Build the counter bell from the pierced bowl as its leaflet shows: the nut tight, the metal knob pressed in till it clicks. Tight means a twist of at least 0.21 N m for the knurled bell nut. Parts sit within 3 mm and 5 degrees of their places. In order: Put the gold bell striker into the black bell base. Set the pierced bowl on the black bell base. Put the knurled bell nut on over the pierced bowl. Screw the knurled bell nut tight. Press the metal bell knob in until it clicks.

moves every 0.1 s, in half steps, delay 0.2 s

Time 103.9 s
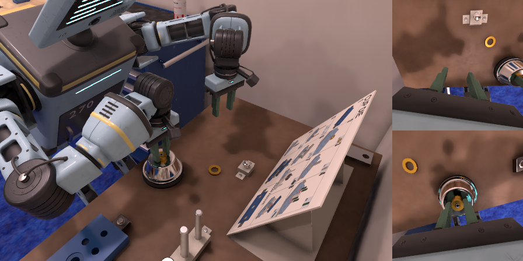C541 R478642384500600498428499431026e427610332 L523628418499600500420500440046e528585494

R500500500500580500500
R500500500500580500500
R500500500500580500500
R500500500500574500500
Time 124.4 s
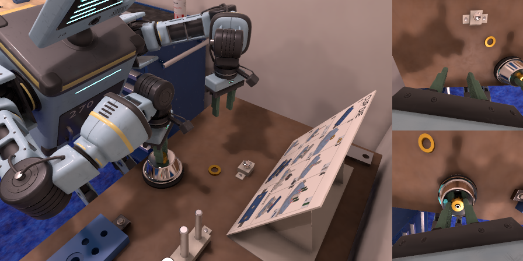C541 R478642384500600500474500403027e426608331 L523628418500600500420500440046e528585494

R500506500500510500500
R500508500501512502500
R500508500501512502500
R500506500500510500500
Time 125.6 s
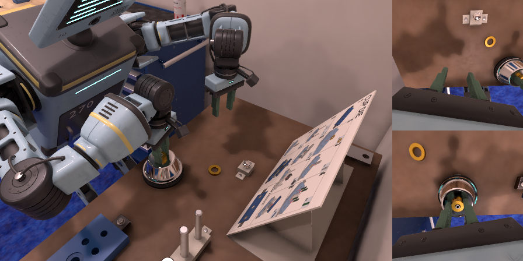C541 R478642384500600500455500411027e426608331 L523628418500600500420500440046e528585494

R500506500500510500500
R500508500500510500500
R500508500500510500500
R500508500501510502500
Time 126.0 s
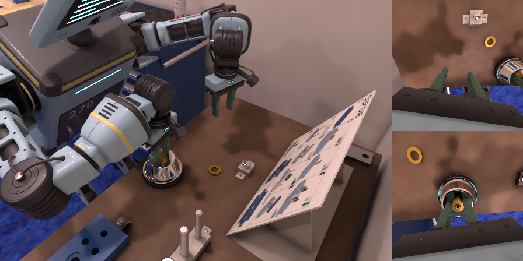C541 R478643384501600500449500414027e426608331 L523628418500600500420500440046e528585494

R500508500501510502500
R500506500500510500500
R500508500500510500500
R498508501500510500500
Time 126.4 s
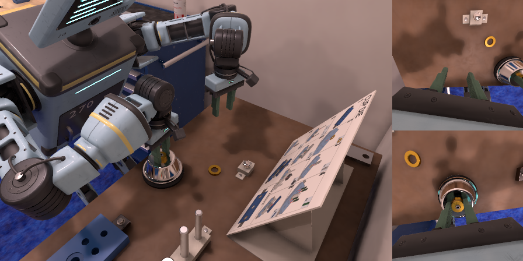C541 R479643384500600500443500418026e426608331 L523628418500600500420500440046e528585494

R498508501500510500500
R498508501501508502500
R498508501501506502500
hold
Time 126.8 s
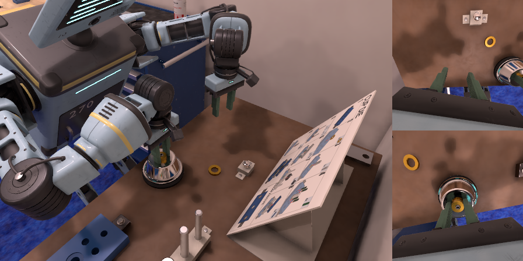C541 R479643384500600500438500422026e426608331 L523628418499600500420500440046e528585494

hold
R500502500500500500514
R500502500500500500507e500488500
Re495488496
R498504501500502500500
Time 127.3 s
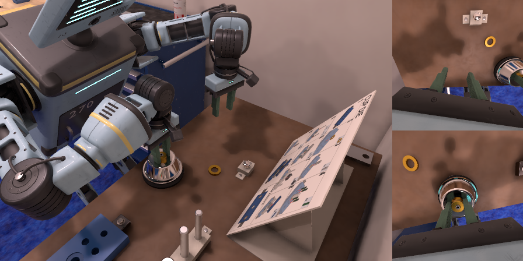C541 R478643384500600500437500423030e426608331 L523628418499600500420500440046e528585494

hold
hold
hold
hold
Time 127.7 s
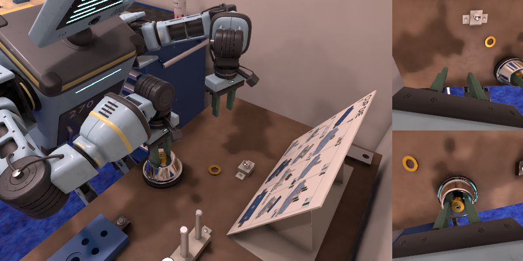C541 R478643384500600500436500423033e426606331 L523628418499600500420500440046e528585494

hold
R500500500e499492498
R500498500e499484498
R500496500
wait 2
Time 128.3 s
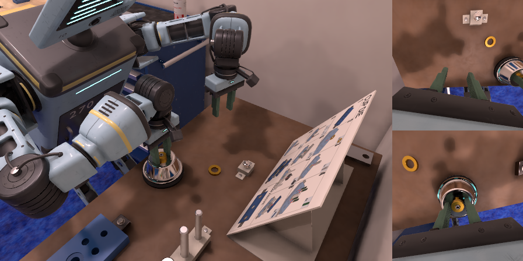C541 R478643384500600500436500423033e426605330 L523628418499600500420500440046e528586494

R500500500500500500467
hold
hold
hold
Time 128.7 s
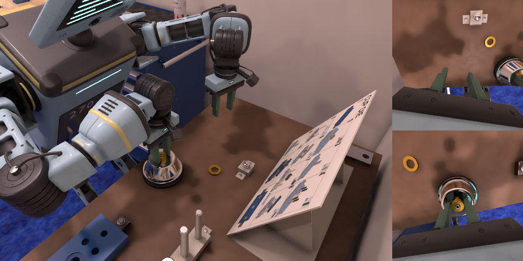C541 R478642384500600500436500423027e426604330 L523628418500600500420500440046e528585494

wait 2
R500500500500502500500e496492497
R500500500500506500500e496484497
R500500500500510500500e496482497
R500500500500510500500e496482497
